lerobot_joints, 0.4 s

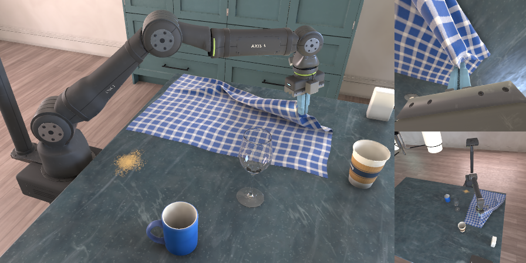R joints -26 57 34 -2 83 -109, 709 322 101, 12 1 -99, 70 71 9, 2. Camera 722 -646 675, -29 76 -58, 94 35 -1
{"j1.pos": -25.8, "j2.pos": 56.9, "j3.pos": 34.1, "j4.pos": -2.4, "j5.pos": 82.5, "j6.pos": -109.1, "grip.pos": 2}

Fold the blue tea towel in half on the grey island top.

{"j1.pos": -23.2, "j2.pos": 57.9, "j3.pos": 41.2, "j4.pos": 0.1, "j5.pos": 81.2, "j6.pos": -104.6, "grip.pos": 3}
